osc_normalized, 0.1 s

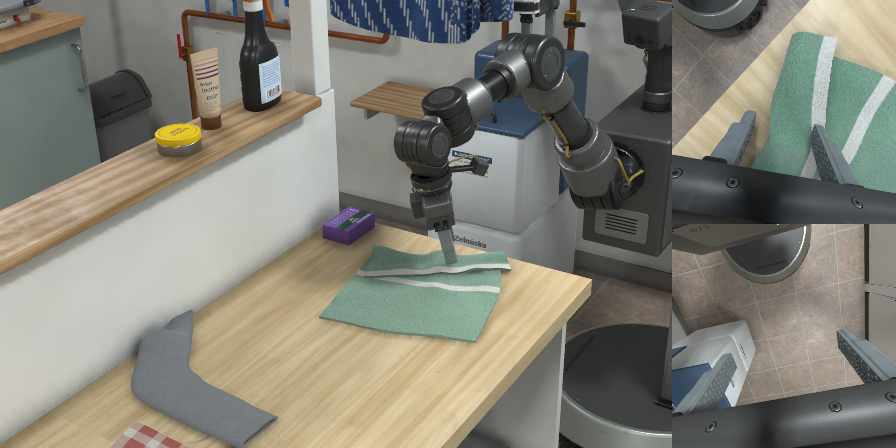R 313 51 207, 0 0 -100, 0 100 0, 110. L 164 728 38, -15 -19 -97, -54 84 -8, 60. Camera -604 2133 879, 52 -73 -44, -82 -57 -4

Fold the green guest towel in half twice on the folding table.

[0.000, 0.000, 0.000, 0.000, 0.000, 0.000, -1.00, -0.001, 0.003, -0.016, 0.000, 0.000, 0.000, -0.09]
